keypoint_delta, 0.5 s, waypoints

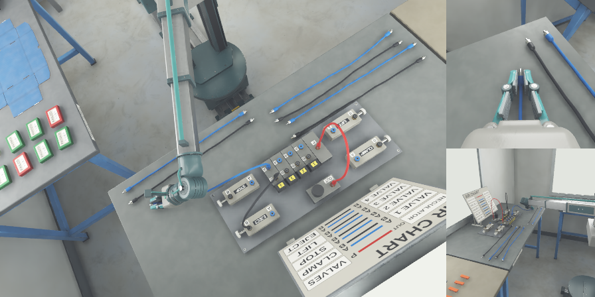R -445 1047 164, -78 61 -10, -13 0 99, 12. Base. Camera 1066, -18 93 32, 98 19 0

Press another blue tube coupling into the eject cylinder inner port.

R535443495528533515536536492 B500500500
